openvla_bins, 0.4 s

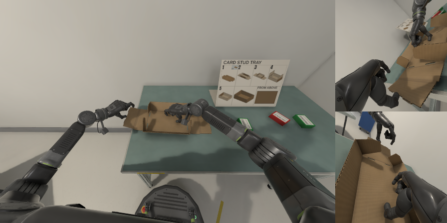R 27 44 704, -15 57 81, -82 -53 22, 38, tips 14 11 114, 15 85 118, 6 44 74, -10 40 66, -22 39 59. L -234 0 685, 34 17 93, -64 76 9, 41, tips 15 -8 117, 15 -85 118, 6 -44 74, -10 -40 66, -21 -39 59. Base. Head 6 46. Camera 570, 0 -66 -75

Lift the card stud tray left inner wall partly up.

128 128 128 128 128 128 105 128 128 128 128 128 128 128 128 128 128 128 128 128 128 128 156 102 100 105 109 127 107 128 128 128 128 128 128 128 128 128 128 128 128 128 128 128 128 128 128 128 128
